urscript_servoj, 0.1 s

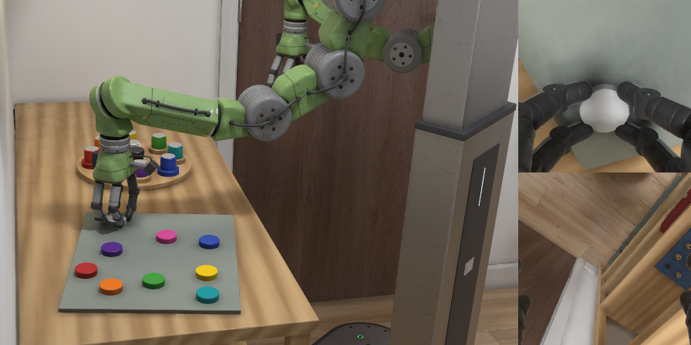R joints -17 -36 90 65 105 165 32, 410 -97 140, 0 0 -100, 0 100 0, 126, tips 18 -74 147, 18 74 147, -18 74 147, -18 -74 147. L joints 54 8 39 57 132 132 6, 361 585 23, 0 0 -100, -32 95 0, 18, tips 19 17 145, 18 -17 145, -18 -17 145, -18 17 145. Torso joints 679. Base. Camera -798 1706 802, 54 -75 -39, -80 -60 5
servoj([-0.2949, -0.6295, 1.5682, 1.1264, 1.8286, 2.8797, 0.5525]) # right
rq_move(0) # right
set_thumb([0.018, -0.074, 0.147]) # right
set_index([0.018, 0.074, 0.147]) # right
set_middle([-0.018, 0.074, 0.147]) # right
set_ring([-0.018, -0.074, 0.147]) # right
servoj([0.9437, 0.1453, 0.6869, 0.9955, 2.2984, 2.3045, 0.1065]) # left
rq_move(219) # left
set_thumb([0.019, 0.017, 0.145]) # left
set_index([0.018, -0.017, 0.145]) # left
set_middle([-0.018, -0.017, 0.145]) # left
set_ring([-0.018, 0.017, 0.145]) # left
set_torso([0.679])
set_base([0.000, 0.000, 0.0000])

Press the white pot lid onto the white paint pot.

servoj([-0.2936, -0.6327, 1.5697, 1.1281, 1.8289, 2.8799, 0.5513]) # right
servoj([0.9409, 0.1259, 0.7595, 0.9913, 2.2372, 2.3930, 0.0463]) # left
rq_move(250) # left
set_thumb([0.018, -0.003, 0.136]) # left
set_index([0.018, 0.012, 0.130]) # left
set_middle([-0.018, 0.011, 0.131]) # left
set_ring([-0.018, -0.013, 0.130]) # left
set_base([0.000, 0.000, -0.0002])
